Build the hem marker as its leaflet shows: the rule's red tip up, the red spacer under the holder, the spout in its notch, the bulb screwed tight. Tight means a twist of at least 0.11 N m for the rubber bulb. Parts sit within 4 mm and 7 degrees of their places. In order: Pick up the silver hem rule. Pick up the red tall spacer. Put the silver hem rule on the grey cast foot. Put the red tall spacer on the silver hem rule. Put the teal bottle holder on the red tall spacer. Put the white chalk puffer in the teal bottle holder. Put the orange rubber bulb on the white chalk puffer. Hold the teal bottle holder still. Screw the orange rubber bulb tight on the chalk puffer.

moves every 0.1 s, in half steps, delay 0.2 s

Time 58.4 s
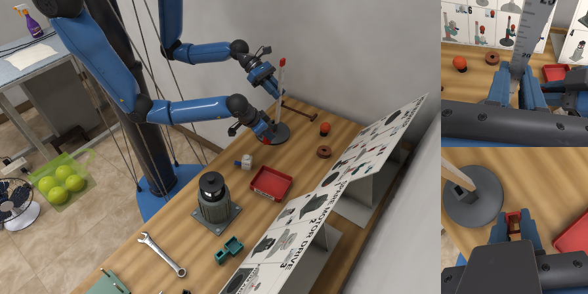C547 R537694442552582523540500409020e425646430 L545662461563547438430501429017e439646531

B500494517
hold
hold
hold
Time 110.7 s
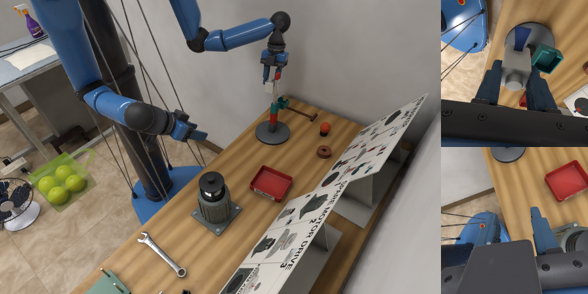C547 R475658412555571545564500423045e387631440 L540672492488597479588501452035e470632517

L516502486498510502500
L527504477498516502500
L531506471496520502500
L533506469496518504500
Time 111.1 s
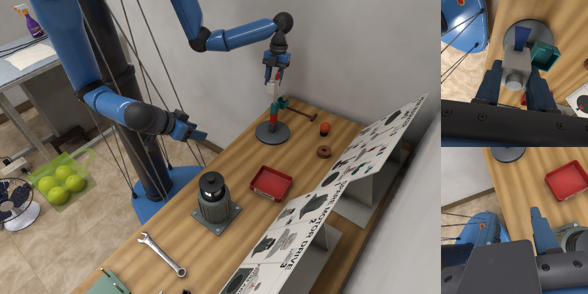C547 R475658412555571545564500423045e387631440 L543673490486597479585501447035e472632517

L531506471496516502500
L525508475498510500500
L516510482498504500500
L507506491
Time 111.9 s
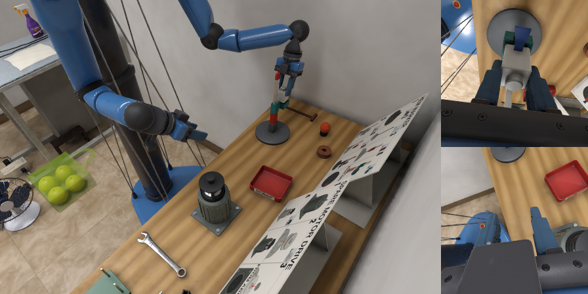C547 R475658412555571545564500423045e387631440 L551676481481596478577500436035e485627513

hold
L500500500
L500502500
L498502500
L498502500
L500504500
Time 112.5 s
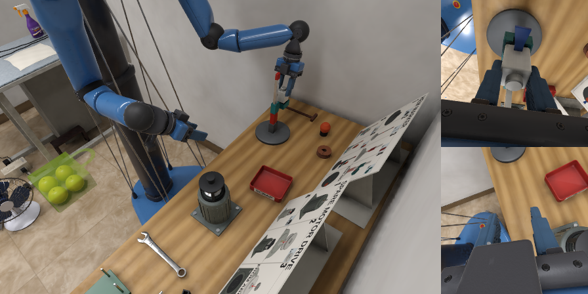C547 R475658412554571545564500423045e387631440 L551676481481596478577500436035e485627513

L500504500
hold
L500500500
L500502500
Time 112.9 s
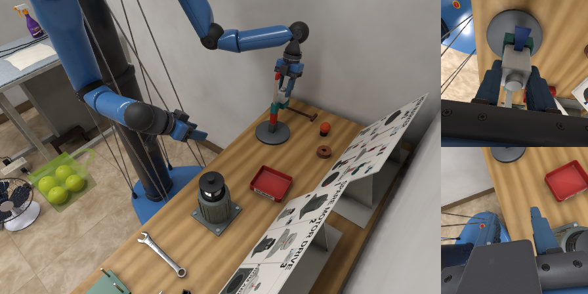C547 R475658412554571545564500423045e387631440 L551677481481596478577500436035e485627513

hold
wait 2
L500500500
L500504500
L500508500
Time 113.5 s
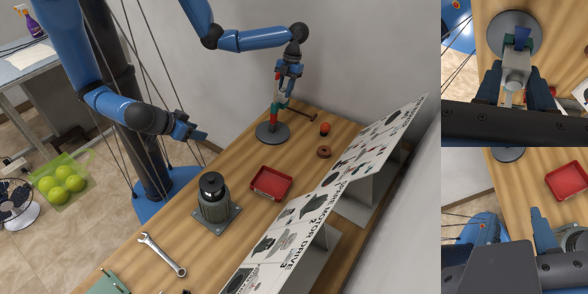C547 R475658412554571545564500423045e387631440 L551678481481596478577500436035e484627513

L498508500
L498510500
L500510500
L500508500
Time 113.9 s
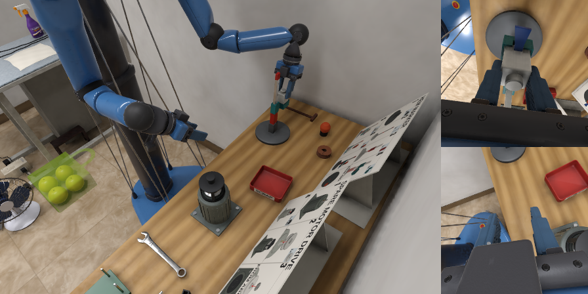C547 R475658412554571545564500423045e387631440 L551679481481596478577500436035e484627513

L500506500
L498506502
L498504502
L498502500
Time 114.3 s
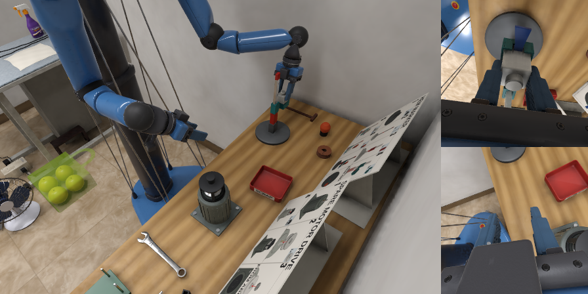C547 R475658412554571545564500423045e387631440 L551682481481596478577500436035e484628513

hold
L500502500
hold
hold
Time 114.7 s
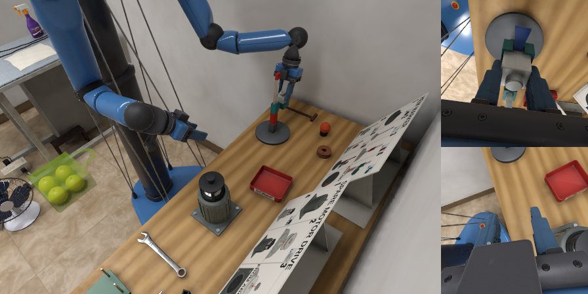C547 R475658412555571545564500423045e387631440 L551682481481596478577500436035e484628513

L500502500500500500523
hold
hold
hold
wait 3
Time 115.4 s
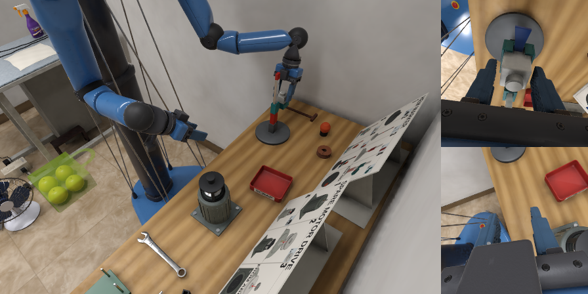C547 R475658412554571545564500423045e387631440 L551683481481596478577500436058e484628513

hold
L504478504
L511458507
L520450504502494500500
L524452499504488500500
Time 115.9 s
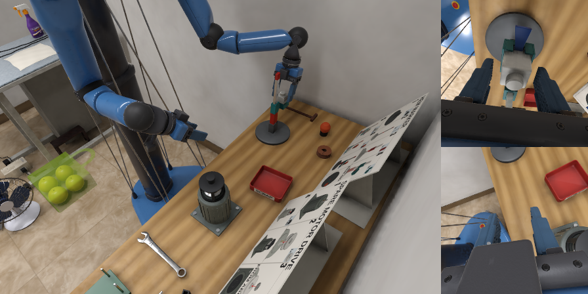C547 R475658412555571545564500423045e387631440 L551681482481596478577500436058e484628513

L529466491504480498500
L534482486506472497500
L538488482508468497500
L540488480506468497503
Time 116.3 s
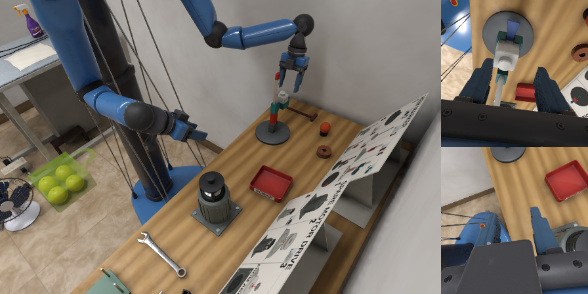C547 R475658412555571545564500423045e387631440 L557671481484596478582501443058e489626512

L536488480506468497500
L534488482506468497500
L534488482506468497500
L534490480508468499500
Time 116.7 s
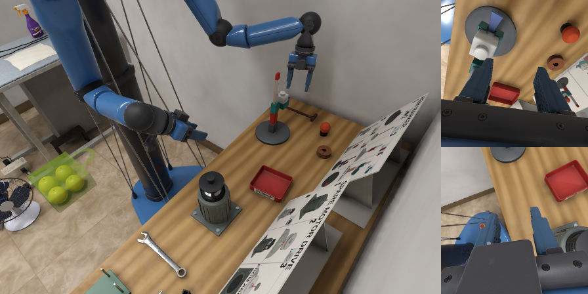C547 R475658412555571545564500423045e387631440 L565668477491598481594502465058e494623509

L530492479506468499500
L524492478504466498500
L518492478504466500500
L515492477504468502500
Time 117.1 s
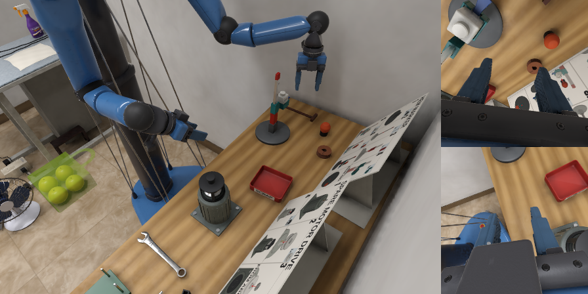C547 R475658412555571545564500423045e387631440 L572666472497599484599502490061e498619505

L513492477504468502500
L511494477504468502500
L511494477504468500500
L510496479504468502500
